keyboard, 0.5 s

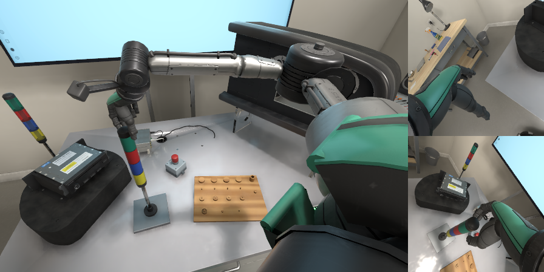R -212 300 406, 0 100 -1, -72 1 69, 49, tips 16 14 124, 23 79 125, 7 79 125, -10 40 66, -21 39 59. L -507 471 58, 1 100 -1, 97 -1 -23, 96, tips 15 12 123, 21 -106 124, 4 -106 125, -13 -107 122, -28 -104 102. Base. Head -42 38. Camera 1489, 0 62 79, 100 0 0

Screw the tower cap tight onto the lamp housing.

R> x34 thumb -1 7 -1 index 0 -9 0 middle 0 -10 -1
